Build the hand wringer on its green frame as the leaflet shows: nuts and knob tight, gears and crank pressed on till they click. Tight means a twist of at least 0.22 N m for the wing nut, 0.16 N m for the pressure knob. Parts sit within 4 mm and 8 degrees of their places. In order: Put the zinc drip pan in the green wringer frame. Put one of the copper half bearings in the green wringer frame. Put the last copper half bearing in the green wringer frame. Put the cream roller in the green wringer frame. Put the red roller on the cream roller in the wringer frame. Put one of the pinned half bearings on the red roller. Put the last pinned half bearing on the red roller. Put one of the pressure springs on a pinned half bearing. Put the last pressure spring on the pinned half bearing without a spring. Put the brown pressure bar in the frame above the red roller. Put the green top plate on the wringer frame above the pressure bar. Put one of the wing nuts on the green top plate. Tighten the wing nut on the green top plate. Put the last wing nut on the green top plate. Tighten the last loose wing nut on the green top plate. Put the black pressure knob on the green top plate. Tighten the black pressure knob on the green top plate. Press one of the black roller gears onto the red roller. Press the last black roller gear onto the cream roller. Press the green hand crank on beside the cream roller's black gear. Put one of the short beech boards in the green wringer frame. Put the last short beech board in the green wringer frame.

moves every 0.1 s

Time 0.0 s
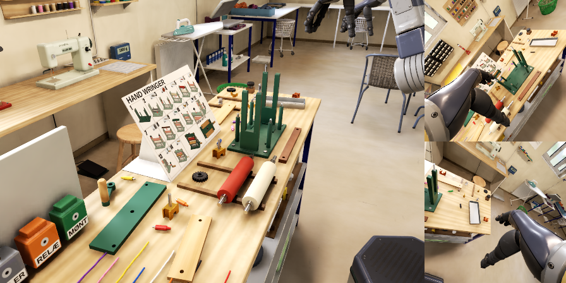C528 R646553595500600500432500573096t515488623i521606624m504606625r487607622l472604602e715546616 L584536488500600500568500427096t515512623i521394624m504394625r487393622l472396602e622550437

R502499500 L502499500
R512503509501500502500e516499510 L505508511500504500500e502504497
R528508523504500504500e543496523 L511522527500509500500e505506493
R539512533505500504500e561493526 L516530537500512500500e506507491
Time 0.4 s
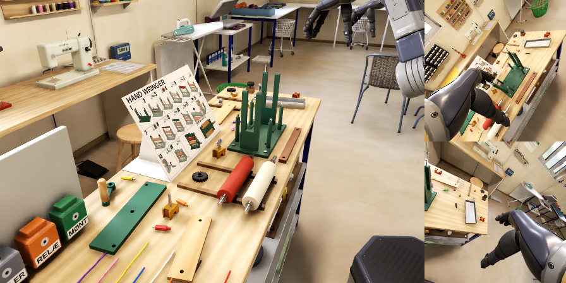C528 R653555601496600504432495573096t515488623i521606624m504606625r487607622l472604602e724545621 L586542496501600500562499421096t515512623i521394624m504394625r487393622l472396602e623551435

R542513535505500505500e565497522 L517531540500514501500e502510496
R541513533505500505500e561507516 L516532540501514501500e493516505
R539512532504500504500e557515511 L515533539501514500500e487521512
R538512532504500504500e557519506 L513533538500514499500e484521515
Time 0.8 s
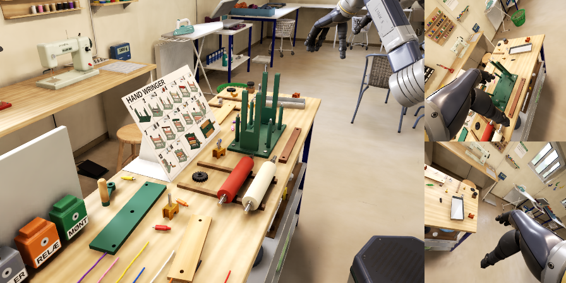C528 R670561617489599511432485572096t515488623i521606624m504606625r487607622l472604602e752547629 L593557514500600500543500410096t515512623i521394624m504394625r487393622l472396602e621557436

R538513533505500505500e558525502 L514533538500514500500e487520518
R539513533506500505500 L515532539501513500500
R541513533505500504500 L516532539501513500500
R540512533505500504500 L515532539500514501500
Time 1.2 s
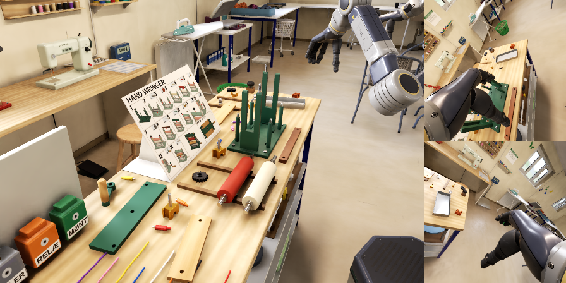C528 R687567632482597519434474570096t515488623i521606624m504606625r487607622l472604602e776561628 L599572531500600500523499403096t515512623i521394624m504394625r487393622l472396602e615566445

R539512533505500505500 L514532538500514501500e489516522
R539513533505500505500 L514532538501513500500e490520526
R539513532505500505500e534545472 L514532538501513500500e490524530
R538513532505500505500e528544470 L514533538500514500500e492521531
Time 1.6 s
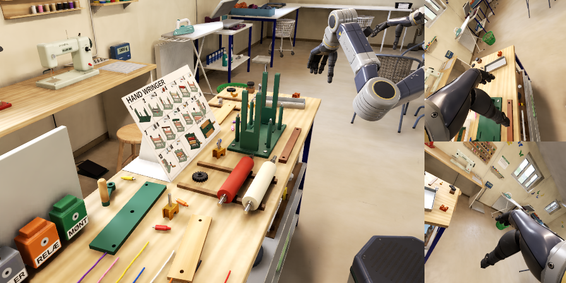C528 R704573647474593526436463568096t515488623i521606624m504606625r487607622l472604602e795580617 L605587549500600500502500400096t515512623i521394624m504394625r487393622l472396602e610575457

R538513533506500504500e524539468 L514533538500514500500e493517530
R529509524504500503500e515526476 L514532538501513500500e495515529
R513504509 L514532537501513501500
L513532537501514501500
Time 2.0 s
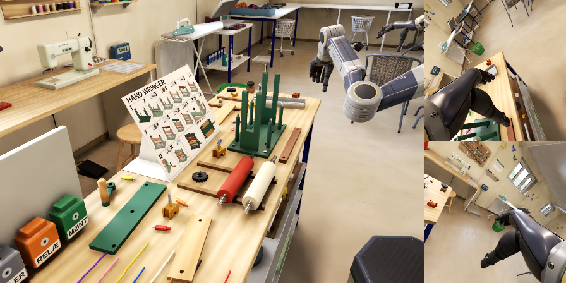C528 R713576656471591530438458566096t515488623i521606624m504606625r487607622l472604602e802592607 L611601566500600499481499402096t515512623i521394624m504394625r487393622l472396602e608582470

L513533537500513500500
L513533537500513500500
L514532538501513500500e502508535
L514532538501513500500
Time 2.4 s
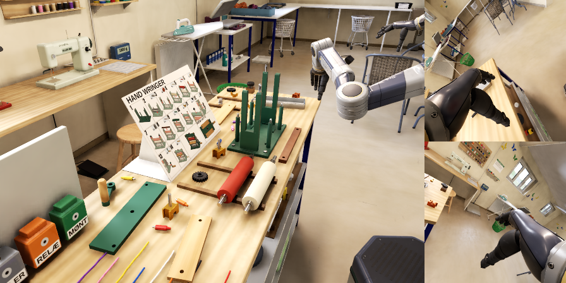C528 R713576656471591530438458566096t515488623i521606624m504606625r487607622l472604602e802592608 L616616584500600499461499408096t515512623i521394624m504394625r487393622l472396602e608587486

L514531537501514500500
L514532537501514500500
L513532538501513501500
L510523527501509501500
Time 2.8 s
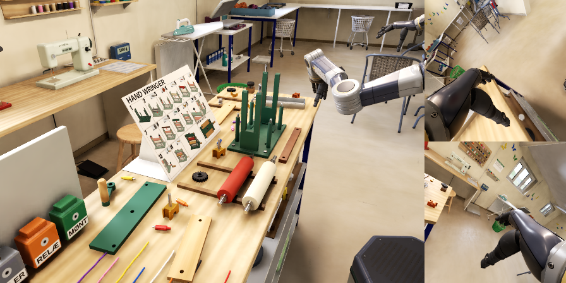C528 R713576656471591530438458566096t515488623i521606624m504606625r487607622l472604602e802591608 L622631601500600499443499418096t515512623i521394624m504394625r487393622l472396602e612591504

L505509510501504500500
R501499498501500500500
L499498498
hold
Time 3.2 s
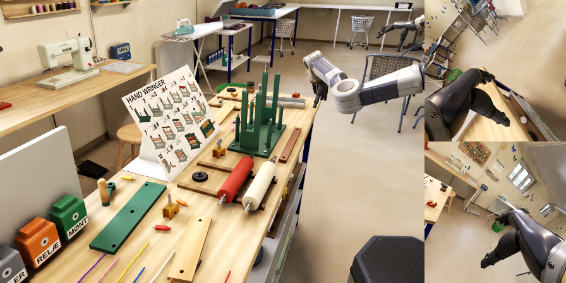C528 R713576656471591531438458566096t515488623i521606624m504606625r487607622l472604602e802592607 L623632602500600500442500419096t515512623i521394624m504394625r487393622l472396602e614591507

L500499499
hold
R500499498
hold
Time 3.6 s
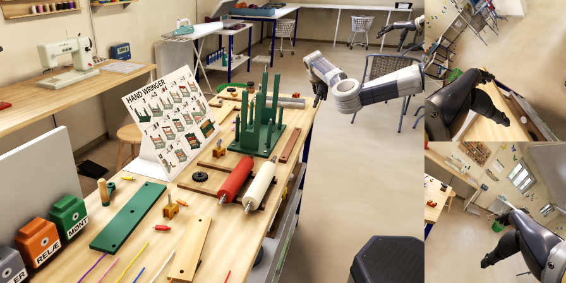C528 R713576656471591531438458566096t515488623i521606624m504606625r487607622l472604602e802592607 L623632602500600500442500419096t515512623i521394624m504394625r487393622l472396602e614591507

hold
hold
hold
R500496499 L500496499e499494501
R500490498e499490501 L500490499e499487501
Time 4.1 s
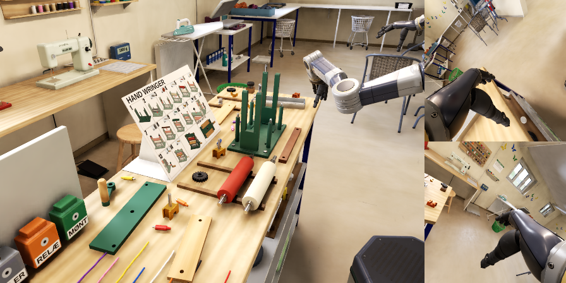C528 R713576656471591531438458566096t515488623i521606624m504606625r487607622l472604602e802591607 L623631602500600500442500419096t515512623i521394624m504394625r487393622l472396602e613590507

R500484498e499485501 L500485498e500484501
R500484498e499485501 L501485498e501485501
R500490498e499490501 L501490498e501490502
L500496499
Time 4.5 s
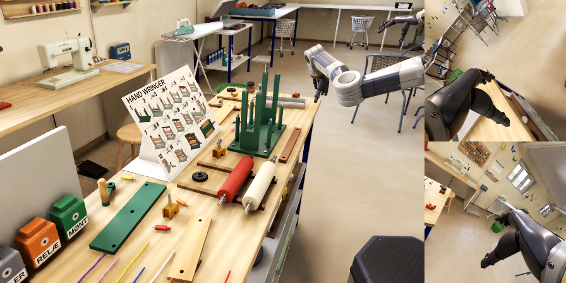C528 R713570656471591531438458566096t515488623i521606624m504606625r487607622l472604602e802585607 L623625602500600500442500419096t515512623i521394624m504394625r487393622l472396602e613584507

hold
hold
hold
hold
